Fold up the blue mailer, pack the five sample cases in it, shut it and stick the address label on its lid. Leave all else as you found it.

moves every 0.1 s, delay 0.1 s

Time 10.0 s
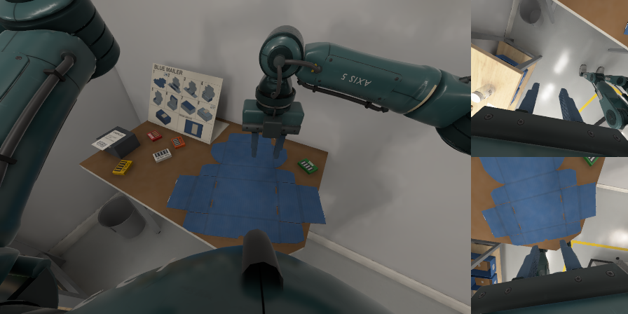C546 R518576324500600499600500491041e589534300 L370574294484599496596514476040e451514312

L485505488493510511500e505507502
L484504487491511512500e506509502
L483502486490512513500
L482500483489512513500
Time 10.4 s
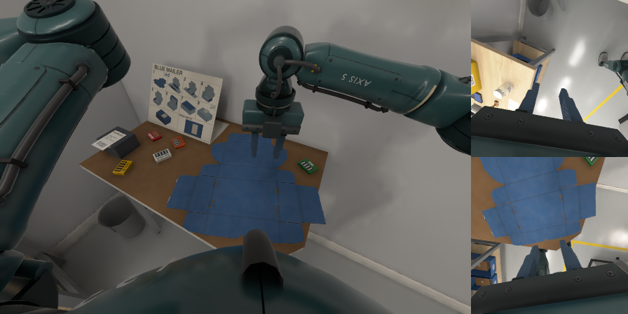C546 R518576324500600499600500491041e589534300 L364576289467594489587526459040e454517313

L482498480487512514500
L482496479484512514500e508516503
L482493478482513515500e508515502
L482489475479512515500e506517502
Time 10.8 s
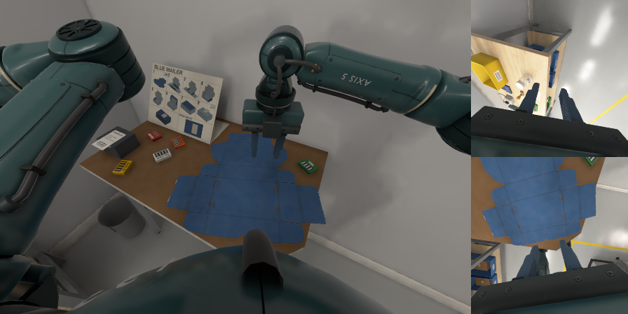C546 R518576324500600499600500491041e589534300 L356575280446581479572531438040e456524314

L483484473476511515500e506520502
L484478474474511516500e509522502
L486473474472510517500e508525501
L488467474469508517500e508526501
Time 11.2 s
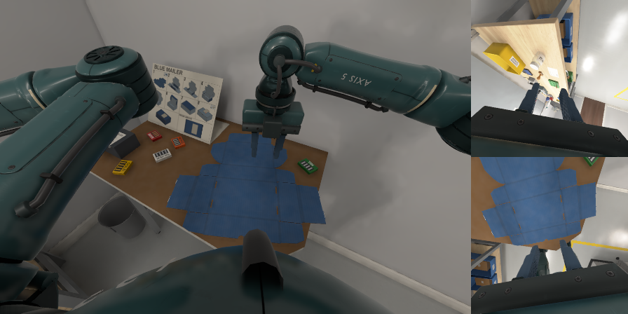C546 R518576324500600499600500491041e589534300 L349567269425556465553519417040e459533315

L489461478466506517500e505529500
L491454484463505519500e503534498
L494448491461504521500e503539498
L498444501460503522500e502543495
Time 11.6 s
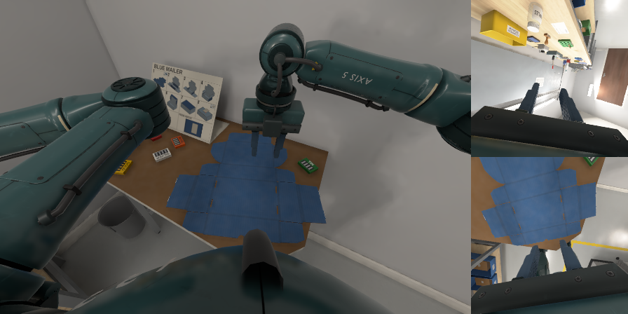C546 R518576324500600499600500491041e589534300 L344549260412512454544486411040e461546315

L502443513459502524500e497549491
L508445525459501526500e496551488
L514450535460501528500e494550485
L522457544461501529500e493551480
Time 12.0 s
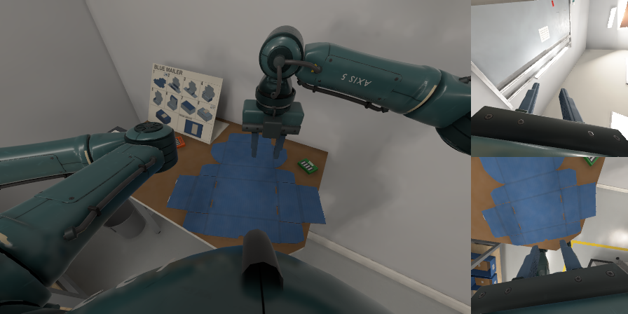C546 R518576324500600499600500491041e589534300 L346526267417455467554454429040e460567310

L530466550462501530500e492551475
L537478554464500531500e492550472
L544490556466501533500e491548468
L550502555468502534500e489546464
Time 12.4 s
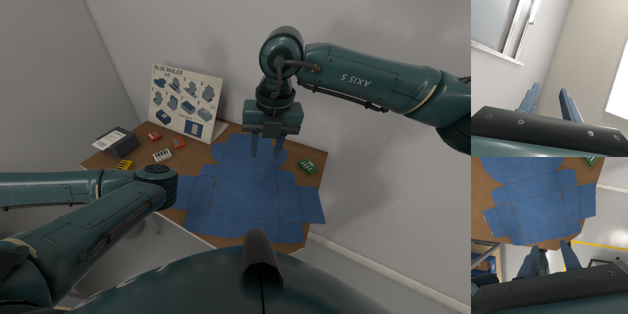C546 R518576324500600499600500491041e589534300 L360513288447415504576451457040e457587299

L554512551471502535500e487542460
L555520546475504535500e483539457
L554524541479506534500e479536455
L553527538482508532500e474532453
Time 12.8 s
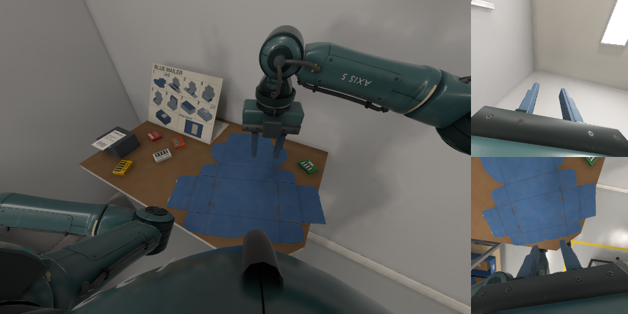C546 R518576324500600499600500491041e589535300 L383519309494409542593480469040e451604281

L553528536485510529500e469527451
L554530535486513526500e464521450
L558534535486517522500e462514453
L564539534484520519500e464508459
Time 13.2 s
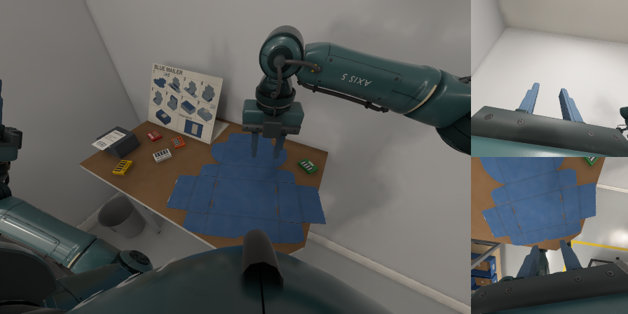C546 R518576324500600499600500491041e589534300 L406531324537426557589510455040e438613261

L572544531481523518500e469503470
L581548525479525518500e476499482
L589550516476527519500e484498495
L593550507472528522500e491497507
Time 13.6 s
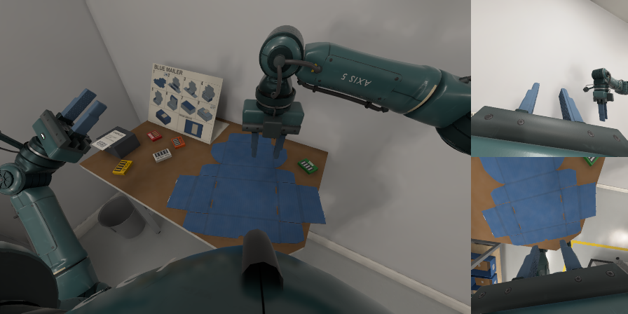C546 R518576324500600499600500491041e589534300 L439549336573456553564515424040e429614252

L589549499470525526500e496495518
L578546494470520528500e500494524
L565542491471513530500e501493528
L552538491472507531500e500490531
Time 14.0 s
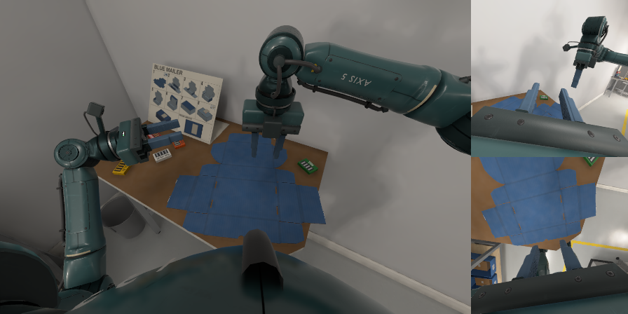C546 R518576324500600499600500491041e589534300 L475569335595507531531495405040e429612261

L540532491476501529500e497488531
L530525492480497527500e494486530
L523519492483495524500e490484529
L518516491486494520500e487482527
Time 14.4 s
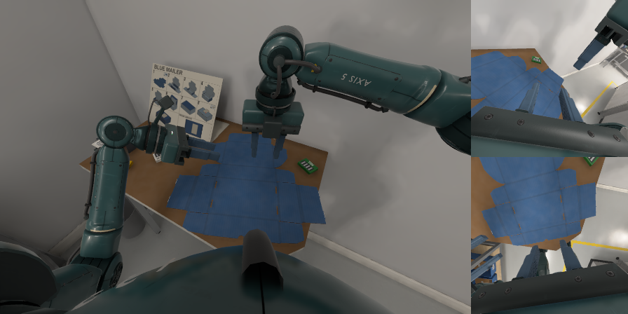C546 R518576324500600499600500491041e589534300 L492581331583553519535477409040e427606274

L514515490489494517500e483481523
L510515489490494515500e481480521
L505517489490493513500e480479519
L501519489490493512500e479479516
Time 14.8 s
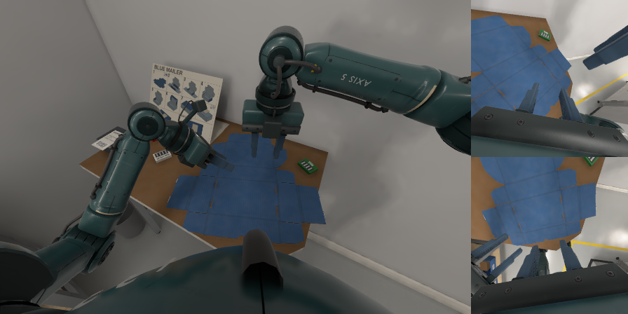C546 R518576324500600499600500491041e589535300 L498589326565575514550473418040e419597283

L497520490491492512500e479478514
L493522491491491512500e480477512
L489523491491490512500e480478510
L485522492492489511500e481479508
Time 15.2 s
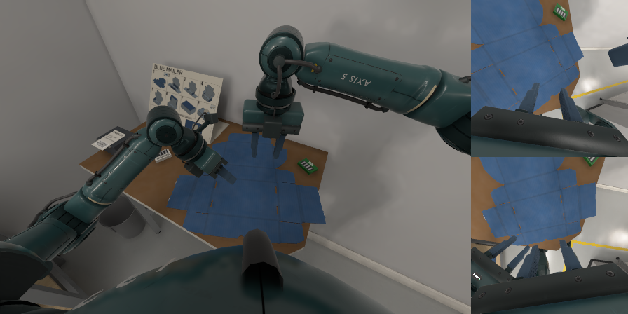C546 R518576324500600499600500491041e589534300 L497598322548587510565472429040e410588288

L482522493493488511500e482480506
L480521494493488511500e484480505
L479520494494488510500e485481503
L478519495495487509500e485482502
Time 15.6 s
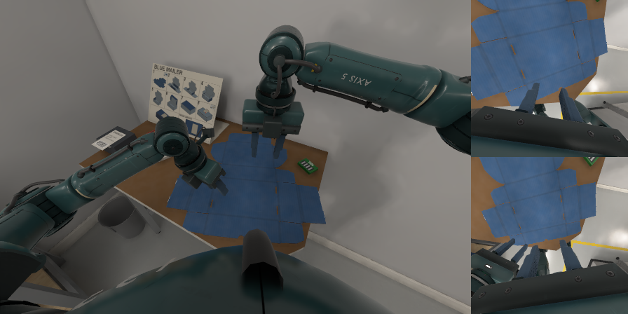C546 R518576324500600499600500491041e589534300 L488609319530595507582478447040e403579290

L477518495495487509500e486483501
L476516495495488509500e488484500
L477515496496489508500e489485499
L478513496497489507500e490487499
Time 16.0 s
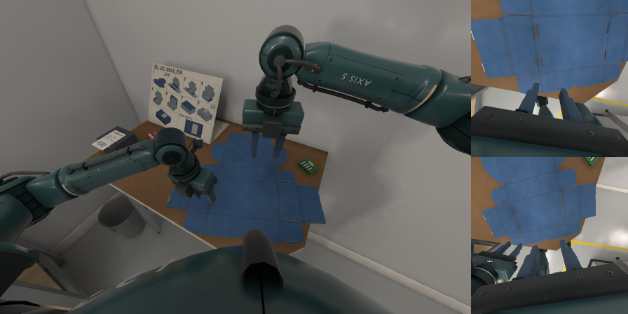C546 R518576324500600499600500491041e589534300 L479616317518598505591486462040e397572290

L479512496497489507500e491488499
L481510496497490506500e492489499
L482509497498491505500e492490498
L484508496498492505500e493492498
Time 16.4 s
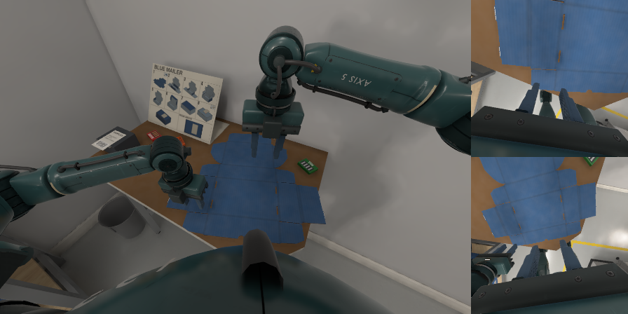C546 R518576324500600499600500491041e589534300 L470621315508600503597493478040e393568289

L486506497498493504500e495493498
L488505497499494503500e496494498
L490504498499495503500e496495499
L493503498499497502500e498496500
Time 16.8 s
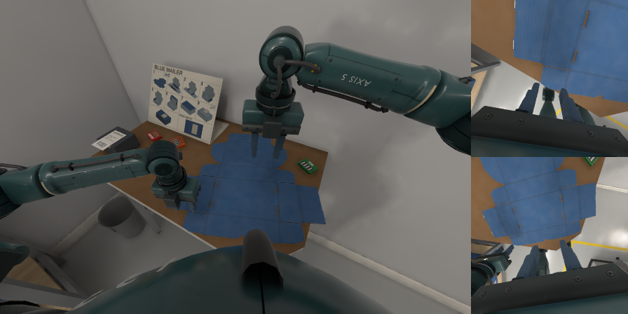C546 R518576324500600499600500491041e589535300 L464623314502600501599498488040e391565288

L495502499499498501500
hold
hold
hold
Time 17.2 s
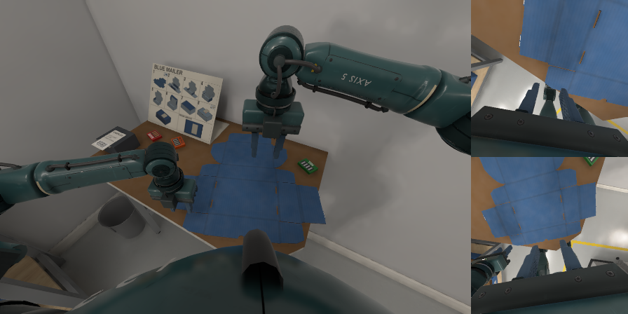C546 R518576324500600499600500491041e589534300 L462624314500600500600500490040e391564288

R499500500
R497501498499501502500
R494502496498503504500
R490503493496505507500e503503499
R486503490494507509500e505501498
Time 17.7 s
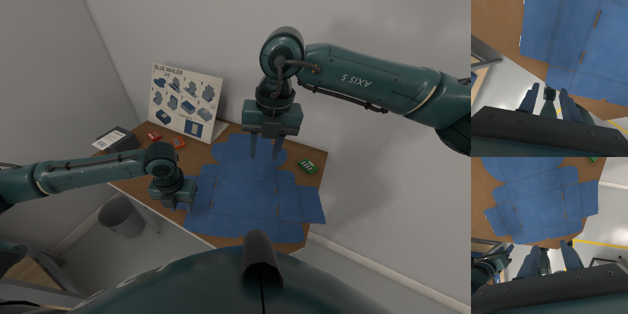C546 R516577323496600497599504488041e589536300 L462624314500600500600500490040e391564288

R482503487492509511500e505503498
R478501484490512514500e504505498
R474498482487514516500e507506497
R472495481484516517500e505507497
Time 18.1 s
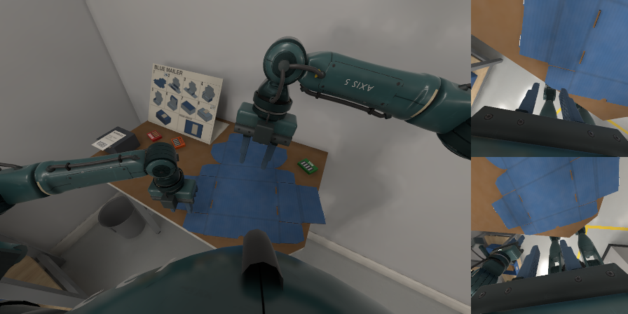C546 R508577317477596486594518471041e591537299 L462624313500600500600500490040e391564288

R469491480481519518500e508507497
R468487480477522519500e508510496
R467480482474524519500e510511495
R468474486470526519500e509511495
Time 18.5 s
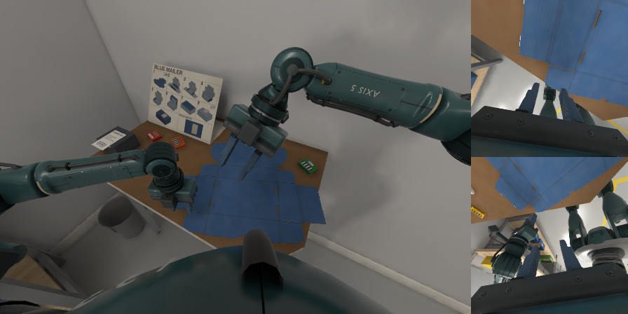C546 R495573308447580471574527438041e594541298 L462624314500600500600500490040e391564288

R470468491465528519500e510510494
R473464498461529519500e512509493
R478462506457530518500e513510492
R484461516453530518500e511514492
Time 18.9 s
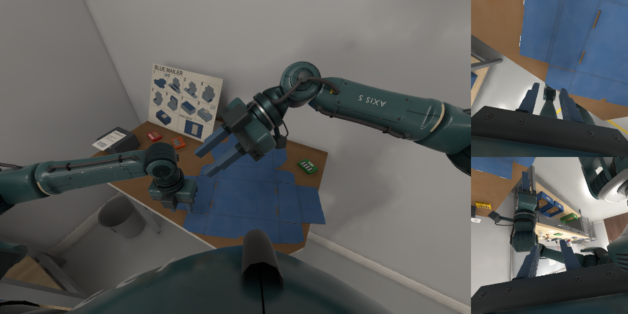C546 R482559305416543467536498407041e599544295 L462624313500600500600500490040e391564288

R491463526450530517500e512513491
R498469536446530517500e513513490
R505477545443530517500
R513489551442530517500
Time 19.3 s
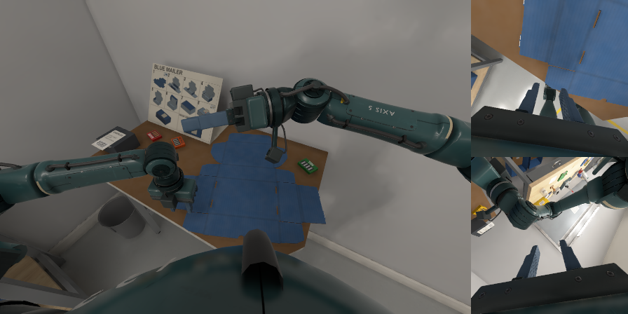C546 R479543321400500498501425434041e604549292 L462624314500600500600500490040e391564288

R521501554441529517500
R529515553440529517500
R535529551440529517500
R539542544442530517500
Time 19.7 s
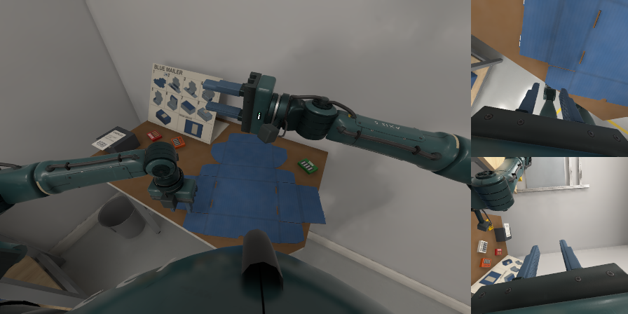C546 R489547341408495540508400506041e608554287 L462624314500600500600500490040e391564288

R542553534444530516500
R545561522445531515500e509507489
R546566510447531513500e509503490
R546569497450531511500e509505489
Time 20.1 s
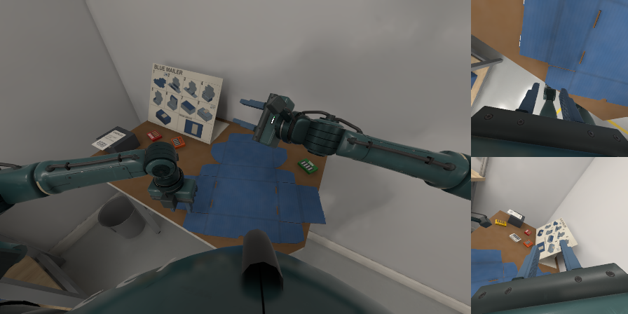C546 R507571354433525570546440565041e613557282 L462624314500600500600500490040e391564288

R544568485453531508500e507506490
R543564475457531505500e506505491
R540558466460530503500e506505491
R538551459463528501500e506504491
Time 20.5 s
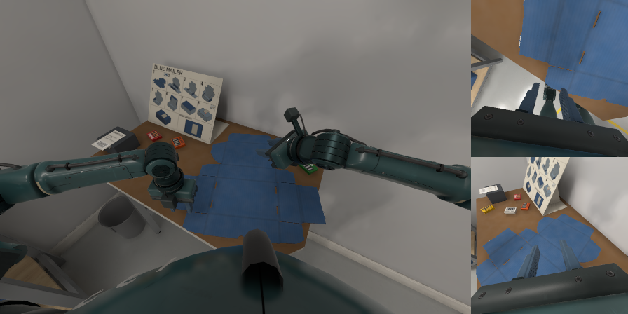C546 R526599346461567563581492559041e616560277 L462624314500600500600500490040e391564288

R534543455466526498500
R531536454469524496500
R528528455473521495500
R525521458477518495500
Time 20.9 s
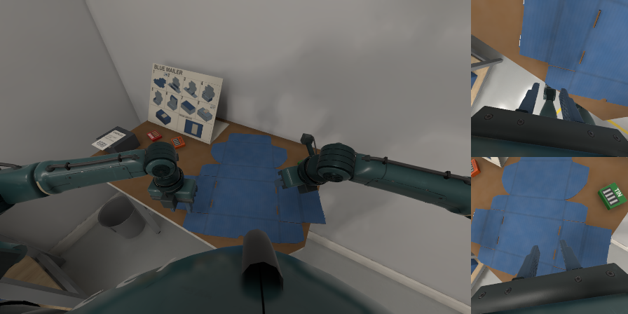C546 R541617327483592534597510522041e619562274 L462624313500600500600500490040e391564288

R521516462480516495500
R517511467483513494500
R514507473486510494500
R511504478489508496500
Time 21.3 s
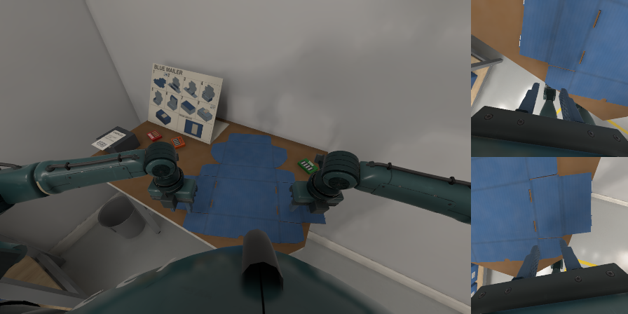C546 R550623311496599509600505498041e620562271 L462624314500600500600500490040e391564288

R508503484493505497500
R504502491496503498500
hold
R500500500
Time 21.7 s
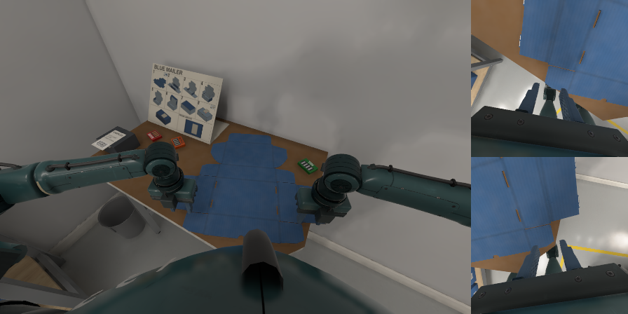C546 R553624305500600500600500490041e620563271 L462624314500600500600500490040e391564288

hold
hold
R499516501500500503500 L500515500500500498500
R499532502501500506500 L501530501500500495500
R499539501501500507500 L501536502500500494500
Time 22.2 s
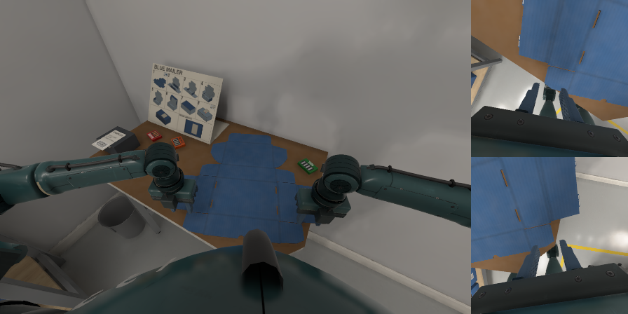C546 R553629305497600500599503490041e621565269 L463628314503600500600497490040e390566286

R499536501501500507500 L501533502500500494500
R499529501 L501527501500500496500
R499520500 L501519500500500498500
R498510500 L502510500
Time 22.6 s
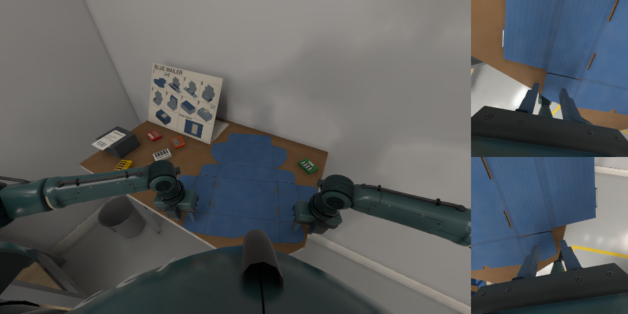C546 R552643305490599501599510490041e620570266 L463641314510600499599490490040e390571284

R497503500 L502504500
R493503501 L506501500
R489502501 L510501499
R489501501 L509499499
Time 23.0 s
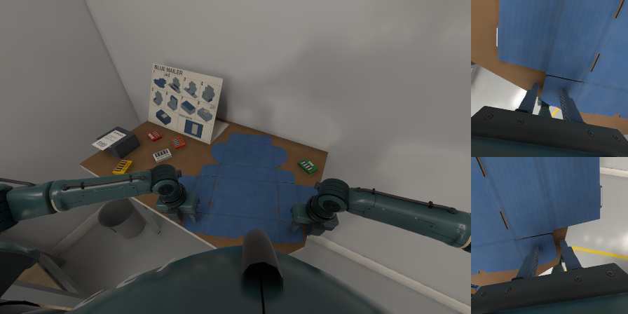C546 R551644306491600501599509490041e618571268 L465643314509600500599491491041e392572285

R493499501 L505498500
R495496501 L502495500
R494492501 L504491500
R492485501e501493504 L507485499
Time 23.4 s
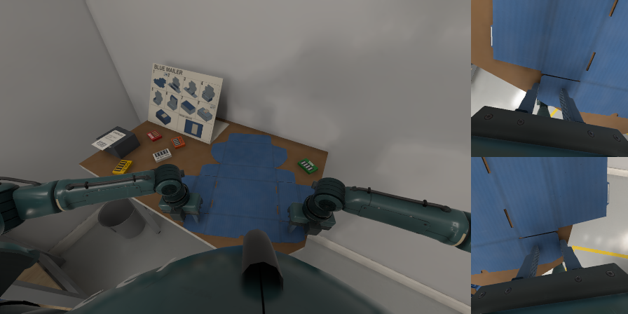C546 R550643306491600501599509490041e618571268 L466641314509600499599491491041e392571285

R490480501 L510480499
R486478501 L513479499
R484479501 L516480499
R481482501501499503500 L519482498
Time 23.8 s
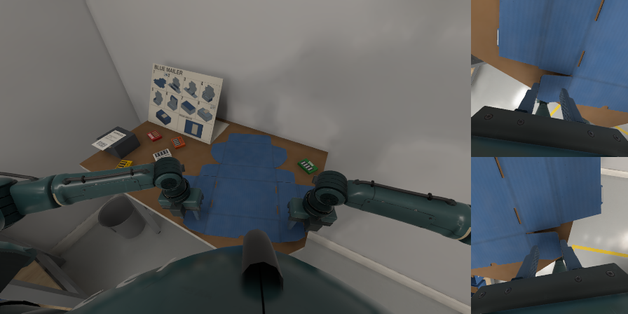C546 R547634306492600501599508490042e618568271 L469633314508600500599492491042e393570288

R479485501501499504500 L521485498500500496500
R477487502500500507500 L522488498499500494500e506498508
R476489502500500509500 L523490498499501491500
R476493502501500509500 L523493498499501491500
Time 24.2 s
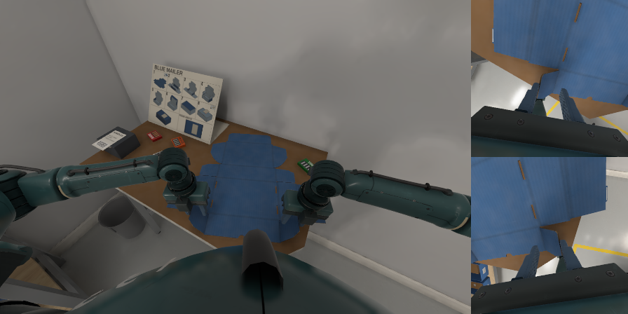C546 R541627307487599501599513490041e616568274 L475626313512599499599488491041e396569292

R475495502501500509500 L524495499499500491500
R475499502501499509500 L524498499499500491500
R476502502500500509500 L523501499499500491500
R478505502500500508500 L522505499499500492500
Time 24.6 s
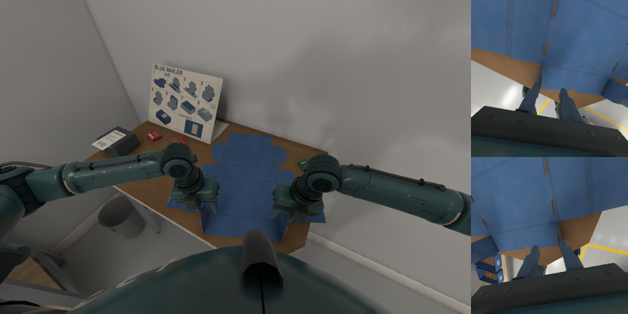C546 R531624308476597503597524491040e613570276 L485623312524597498597476490040e399571293

R479508502501500508500e494507501 L522508499499500492500
R480511502501500508500 L520511500500500492500
R482514502500500507500 L518513499500500493500
R489518501500500505500 L510518499
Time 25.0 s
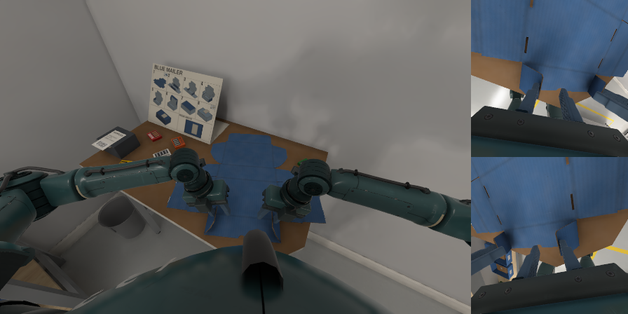C546 R522628308465594503593535491041e610574276 L494626311535594497593465491040e402575292

R496525500 L503525499500500498500
R501528500 L498529500
R503527500 L496528500
R503517500 L497517500
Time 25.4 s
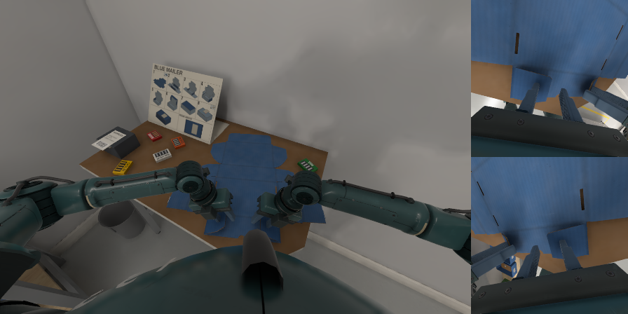C546 R520638308463593503592538491040e609579274 L495637311537593497592463491040e403580289

L499506500
R501505500
hold
R502502500 L499502500
R506487499 L496486500499500501500
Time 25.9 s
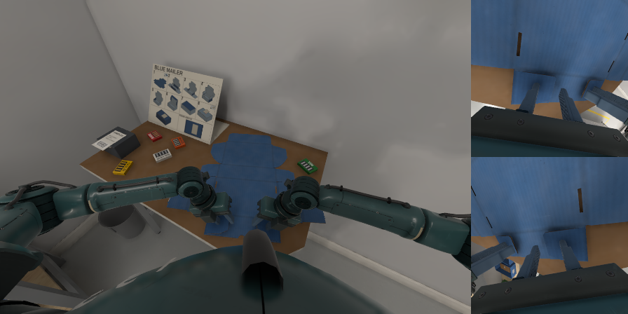C546 R521640309462593504592538491040e609579274 L495639312537593497592463491040e403580290

R513469498500499498500 L492468500499499502500
R520457498500499493500 L483456501501499507500
R529458497499500488500e512471508 L471458503501500512500e491472511
R543469499498500485500e516470501 L457469508501500514500
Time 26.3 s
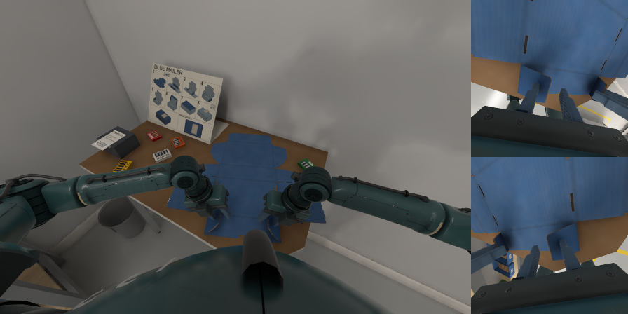C546 R527627308469595503595531492041e614570275 L489625311530595498595470491040e399572292

R555482503498500486500e520474490 L447482514501500514500
R557494514499500489500 L448495525501500511500
R554504526499500493500 L453505536500500507500
R551510534499500496500 L456509543500500504500
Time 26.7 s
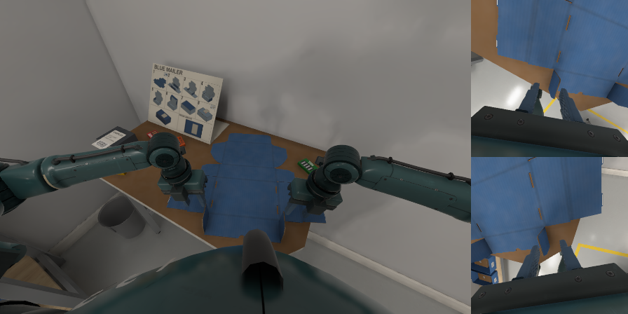C546 R550620312486599502599514491041e621561270 L468619320513599499599487491040e391563289

R549512536499500497500 L459511544500500503500
R546515535500500497500 L461515542
R541522532 L465522538500500502500
R527536521 L477536525
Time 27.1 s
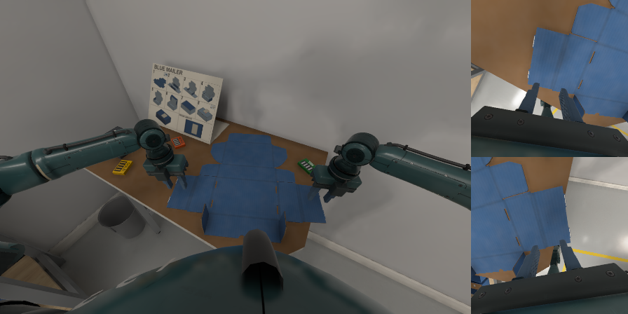C546 R570626327490600501599510491041e622561269 L451625338510600499599490491040e390563288

R512547510500500499500 L490547511501500501500
R502538503e492512504 L497539502
R499522500 L501522500
R498509500 L502509500
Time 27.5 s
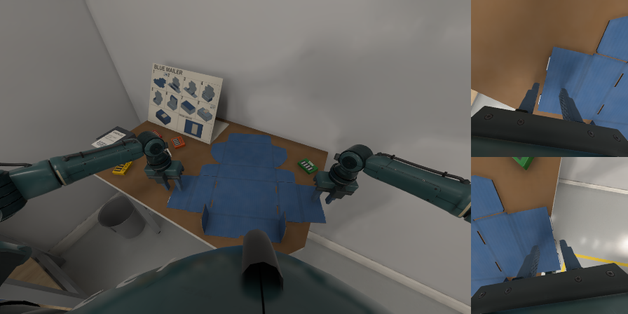C546 R575642331491600500599509491041e619566270 L446641343509600499599491491040e393568288

R497504500 L504504499
R493501501 L507501499
R490501501 L509500499
R493500500 L507500499
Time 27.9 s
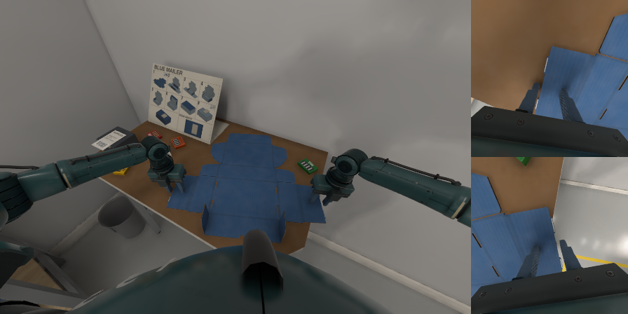C546 R573644331491600501599509491041e618567271 L449643343509600500599491491040e394569289

R497499500 L504499500
R497496500 L504496500
R496491500 L504492499
R494485500 L506485499
